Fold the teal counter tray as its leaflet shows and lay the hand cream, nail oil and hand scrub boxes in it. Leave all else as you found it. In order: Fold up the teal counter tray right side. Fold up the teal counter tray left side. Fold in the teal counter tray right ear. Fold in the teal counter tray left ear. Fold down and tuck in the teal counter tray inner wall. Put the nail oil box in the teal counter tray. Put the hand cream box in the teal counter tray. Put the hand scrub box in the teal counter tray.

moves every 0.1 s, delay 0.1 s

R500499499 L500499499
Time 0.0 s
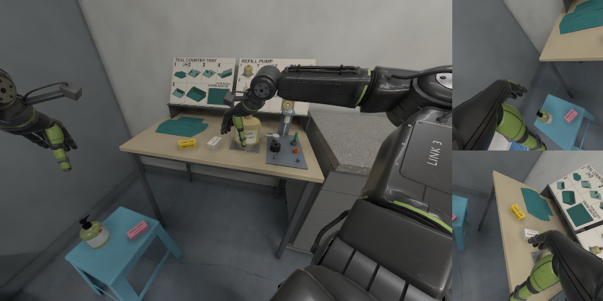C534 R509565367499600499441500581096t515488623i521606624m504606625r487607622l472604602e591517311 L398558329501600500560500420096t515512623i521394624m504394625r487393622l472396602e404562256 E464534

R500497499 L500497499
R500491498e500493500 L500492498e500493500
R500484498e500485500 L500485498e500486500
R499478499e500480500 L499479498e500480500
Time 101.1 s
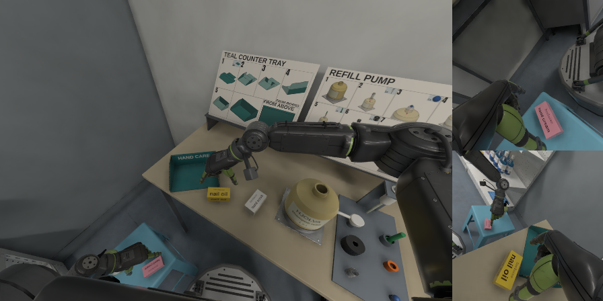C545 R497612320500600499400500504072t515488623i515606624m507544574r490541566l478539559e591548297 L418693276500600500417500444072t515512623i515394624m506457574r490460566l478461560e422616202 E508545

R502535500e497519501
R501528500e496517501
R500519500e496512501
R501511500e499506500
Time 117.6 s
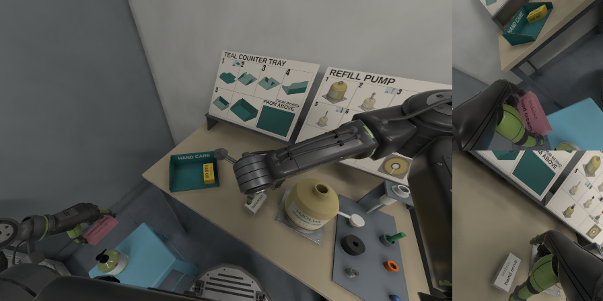C545 R530606313500600501565499576072t515488623i515606624m507544574r490540566l478539559e586534297 L397631293501600500452500412056t515501625i515407626m506455562r490458556l478458551e405607205 E508545

L512466541500491500500
L520474544500491500500
L525479545500490500500
L526482545500490500500
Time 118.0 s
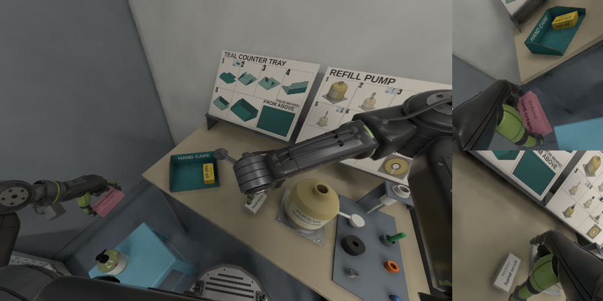C545 R530606312500600501565499576072t515488623i515606624m507544574r490540566l478539559e586534297 L403618311501600499464500407056t515501625i515407626m506455562r490458556l478458551e393604221 E508545

L526482545500491500500
L527483546501491500500e486484551
L529483545501490500500e491483553
L535484540501490500500e496484552
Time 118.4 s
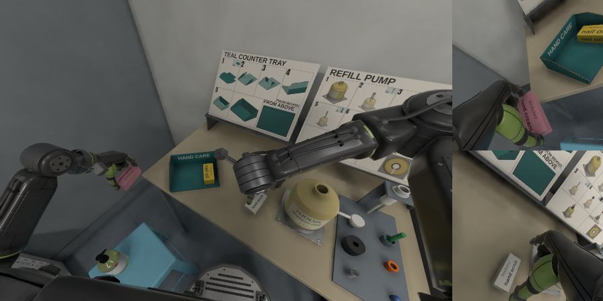C545 R530606312500600501565499576072t515488623i515606624m507544574r490540566l478539559e586534297 L414611331500600499478499402056t515501625i515407626m506455562r490458556l478458551e385597242 E508545

L541486532501490500500e505490551
L548490521501491499500e516502547
L554493510501491499500e526511543
L556495499501491500500
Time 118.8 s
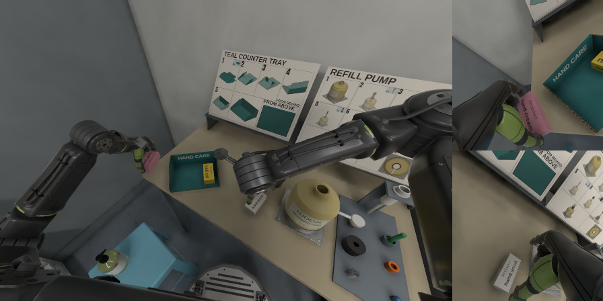C545 R530606312500600500565499576072t515488623i515606624m507544574r490540566l478539559e586534296 L432606343501600499493499400056t515501625i515407626m506455562r490458556l478458551e387593265 E508545

L554499492501491500500
L545512491501491500500
L534524493500491500500
L519535495500493499500
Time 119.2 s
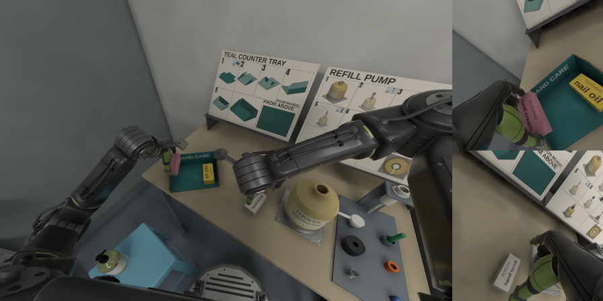C545 R530606312500600500565499576072t515488623i515606624m507544574r490540566l478539559e585534297 L453609341500600500507500400056t515501625i515407626m506455562r490458556l478458551e400600278 E508545

L505541498500495499500
L500536499
L500525499
L501513499
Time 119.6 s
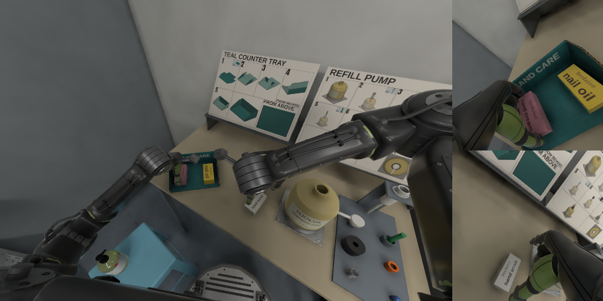C545 R530606312500600500565499576072t515488623i515606624m507544574r490540566l478539559e585534297 L456625340501600500513499401056t515501625i515407626m506455562r490458556l478458551e404607273 E508545

hold
hold
hold
R501516499500501501500 L501503498500500501500t501487501i501513501r500499500
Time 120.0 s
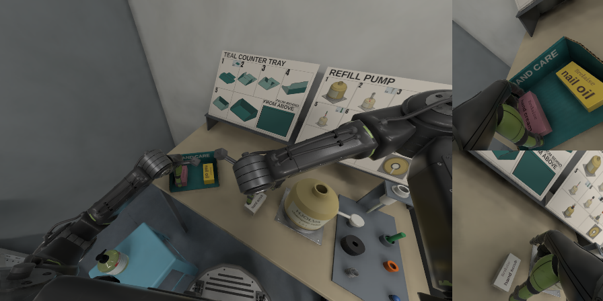C545 R530606312500600501565499576072t515488623i515606624m507544574r490540566l478539559e585534297 L456627341501600500513500401056t515501625i515407626m506455562r490458556l478458551e403608272 E508545

R502532498500502501500 Lt500495501i500504501r500499500
R501537498 L501502499t500501500i500499500r500501500
R500534499501501500500 L500497499499500500500t500503500i500497500r500501500
R500529498e493518504 L500479499t500505500i500496500
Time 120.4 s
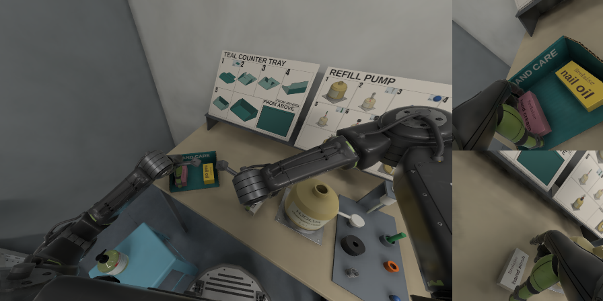C545 R530619312500600500566500575072t515488623i515606624m507544574r490540566l478539559e584541299 L456627340501600500513500401058t515503624i515405626m506455562r490458556l478458551e404608271 E508545

R500521498e494511503 L499461498t500509498i500490498m500501505r500501504l500501504
R501510498 L497452496500504500500m500502507l500501503
L492451496500508500500m500502508r500501507l501502505e490479518
L481457493500509500500m500500506l500500503e472469508
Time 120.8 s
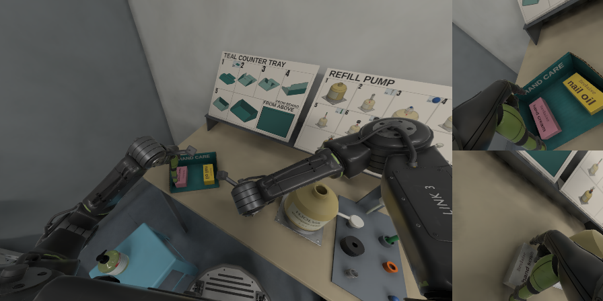C545 R530628312500600501567499575072t515488623i515606624m507544574r490540566l478539559e582548300 L455615340501600500511500401070t514511623i515395624m506456567r490459559l478459553e404604277 E508545

L470463490500509500500t501500500m500499504r500500504l500499503e456456492
R500498499 L462468488500509500500m500499503r500500502l500500502e454457476
L459472487499509500500r500500502
L459474487500509500500
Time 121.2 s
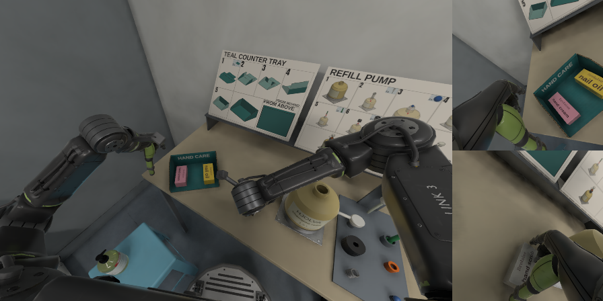C545 R530627311500600501567500575072t515488623i515606624m507544574r490540566l478539559e582547300 L443597336501600500498500400072t515512623i515394624m506456573r490460565l478460557e388587274 E508545

L460474488500510500500l501500501e476477464
L461473489500510500500e487491472
L464474492500508500500
L477483495500505500500l500501501
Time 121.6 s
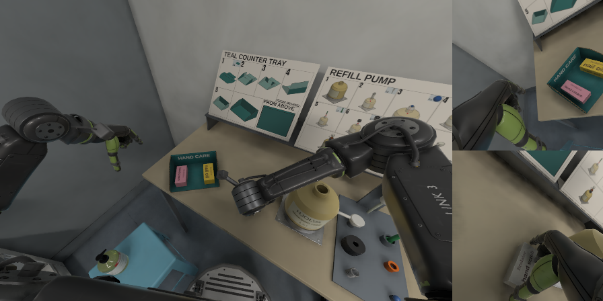C545 R530627312500600501567500575072t515488623i515606624m507544574r490540566l478539559e582547300 L423585331501600500481500402072t515512623i515394624m506456574r490460566l479460559e378578260 E508545

hold
L500498499
hold
hold
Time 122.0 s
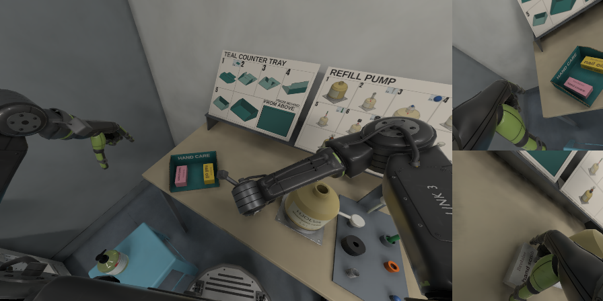C545 R530627312500600501567500575072t515488623i515606624m507544574r490540566l478539559e582547300 L419582330501600500478500402072t515512623i515394624m506456574r490460566l478461560e378579258 E508545

hold
R500499499
R500499499
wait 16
R501500499t500505501i500496501
Rt500512502i500488502
R501501499t500513501i500488501
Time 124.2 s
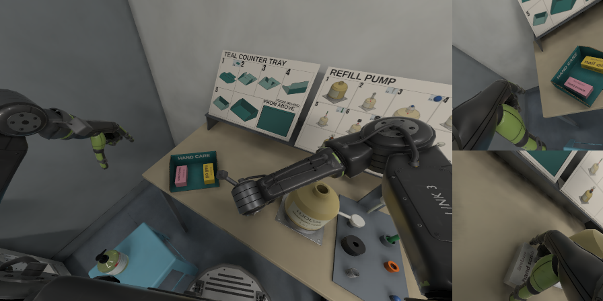C545 R530627312500600501567500575067t515491624i515603625m507544574r490540566l478539559e582548300 L419582330501600500479500402072t515512623i515394624m506456574r490460566l478461560e378579258 E508545

R501501499t500511498i500487495
R501501499t500506498i499492496
R501501499t500506502i500493503m500500499r500500499l501500499
R501501499t500511503i501486506m500500497r500500497l501500497
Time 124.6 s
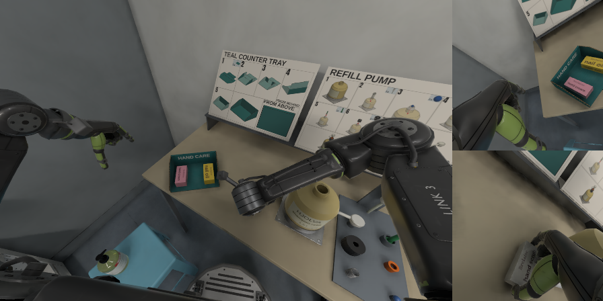C545 R530628312500600501567500575055t516499623i515595621m507544574r490540566l478539559e582548300 L419582330501600500479500402072t515512623i515394624m506456574r490460566l478461560e378579258 E508545

R501498499t500517503i501482504
R501481499500498500500m500500497r500500497l501500497
R499462500500495500500t500518501i501482501m500500497r500500497l501501497e507472496
R495451502500491500500m500500497r500500497e506463493
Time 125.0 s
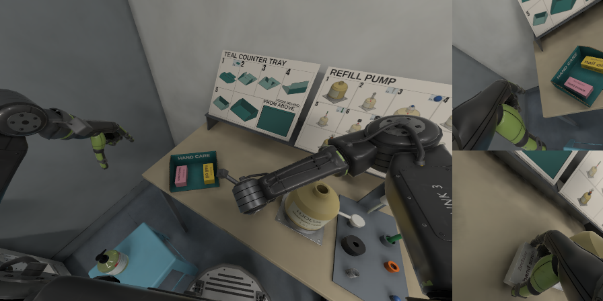C545 R530623312499600501565500576055t515499625i515594626m507544570r490540563l479539556e583546299 L419582330501600500479500402072t515512623i515394624m506456574r490460566l478461560e378579258 E508545

R487452505500487500500m500500497r500500497l500500498
R472468512500486500500m500500497r500500497l500500498
R459484519500486500500
R454495522500485500500m500500497r500501498l500501498
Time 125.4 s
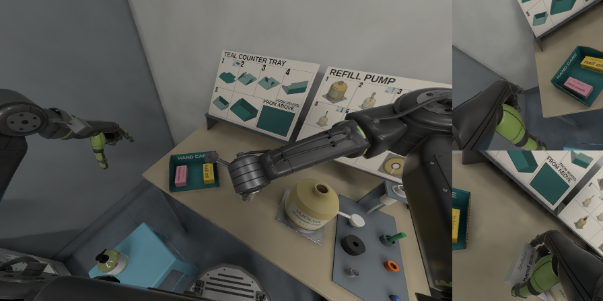C545 R521606316499600501550499587055t515499625i515594626m507544566r490540559l479540553e583533298 L419582330501600500479500402072t515512623i515394624m506456574r490460566l478461560e377579258 E508545

R454499522500485500500e466500507
R454499522500486500500
R454497522501486501500m500501498r499501499l500501499
R453498523501485501500e471512505
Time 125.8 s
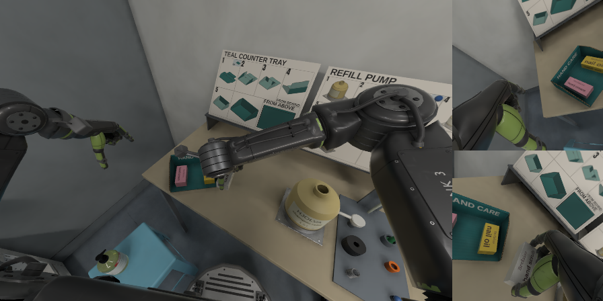C545 R503605324500600500532500595055t515499625i515594626m507544564r491541557l479541551e569533301 L419582330501600500479500402072t515512623i515394624m506456574r490460566l478461560e378578258 E508545

R453499524501485501500e472527506
R453500524501485501500r500501499e474537505
R457503523501486501500e471541503
R466514519501486501500e478542500
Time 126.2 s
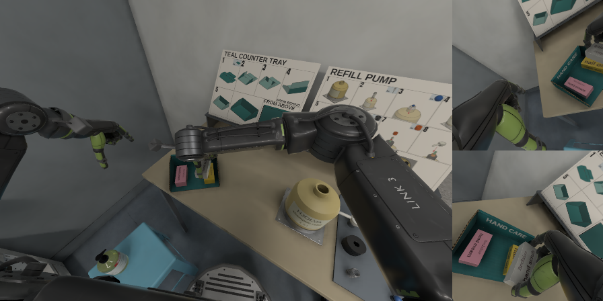C545 R479605336500600500507500600055t515499625i515594626m507545562r490542556l478541551e556543303 L420582330501600500479500402072t515512623i515394624m506456574r490460566l478461560e378578258 E508545

R476526514501486501500e485542498
R488536507501488501500e494545496
R497539502501492501500e500539495
R501534500501496501500e501533494
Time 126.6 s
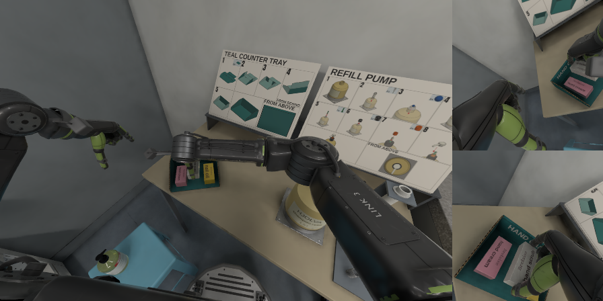C545 R470618341500600500488500599055t515499625i515594626m507545562r490542556l478541551e550562302 L420582330501600500479500402072t515512623i515394624m506456574r490460566l478461560e378578258 E508545

R502525499e499528494
R501513499
hold
R501500499
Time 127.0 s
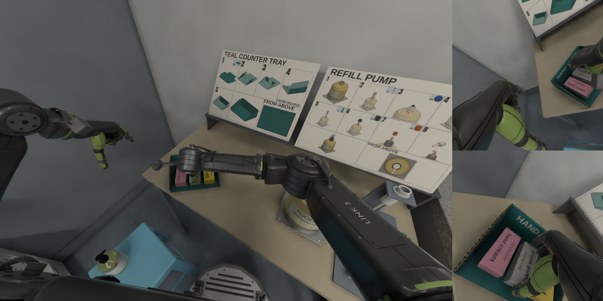C545 R470627342499600500486500599055t515499625i515594626m507545562r490542556l478541551e550572300 L420582330501600500479500402072t515512623i515394624m506456574r490460566l478461560e378578258 E508545

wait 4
R501501499t500511501i500489501
Rt500502500i500498500
R501500498t500498500i500502500
R501495498t500497500i500504500
R501480498t500493499i500508499m500500502r500499501l500499501
R502463499500499500500t500492498i500509498m500499506r500497503l501497503
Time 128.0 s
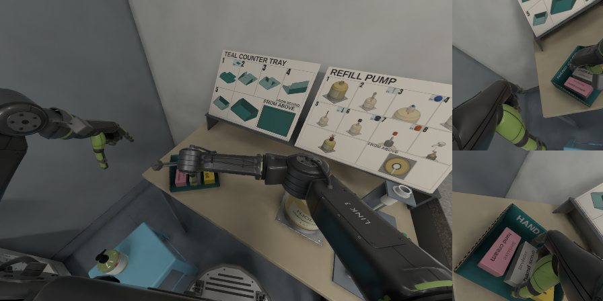C545 R470626341499600500486500599060t515496625i515597626m507545562r490542556l478541551e550572300 L420582330501600500479500402072t515512623i515394624m506456574r490460566l478461560e378578258 E508545

R504455499500494500500m500498507r500499506l500498505
R509456500500489500500i500502499m500499507r500500505e515474506
R522464502500486500500m500500506r500500503l500500502e529474505
R535473503500485500500r500500502l500501503e540481502
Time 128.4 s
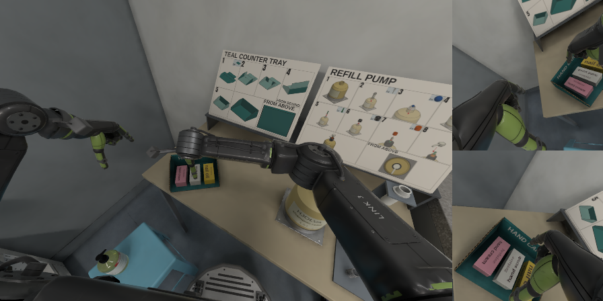C545 R472610342499600500478499598070t515489623i515605624m507543570r490540561l478539555e555564303 L420582330501600500479500402072t515512623i515394624m506456574r490460566l478461560e378578258 E508545

R542482503500485500500r500500502
R545488502500486500500r500500502l500500503
R545491503499486500500r500500502
R541492503499487500500r500500502l501500501
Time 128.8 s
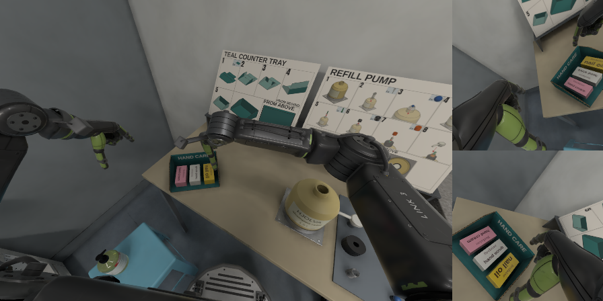C545 R489601343499600501457499590071t515488623i515605623m507543574r490540564l478540558e575559301 L420582330501600500479500402072t515512623i515394624m506456574r490460566l478461560e378579258 E508545

R526495501500492500500l501500501
R509498500
R501500499500499500500
hold
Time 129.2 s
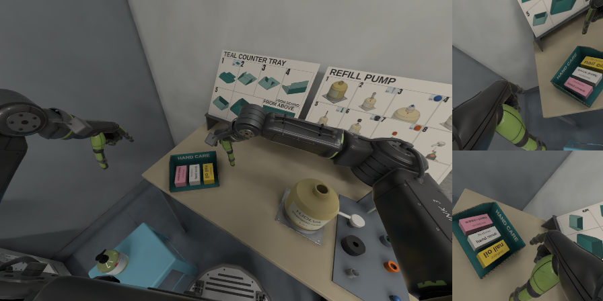C545 R500599344499600500446499584071t515488623i515605623m507543574r490540566l479539560e586559298 L419582330501600500479500402072t515512623i515394624m506456574r490460566l478461560e377579258 E508545

R501499499
hold
hold
hold
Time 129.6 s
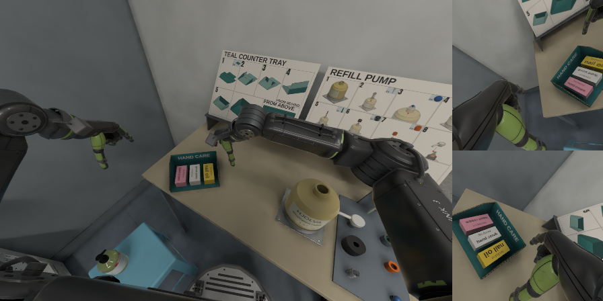C545 R500600344499600500445500584071t515488623i515605623m507543574r490540566l479539560e587559298 L419582330501600500479500402072t515512623i515394624m506456574r490460566l478461560e378579258 E508545

R501499499
hold
hold
hold
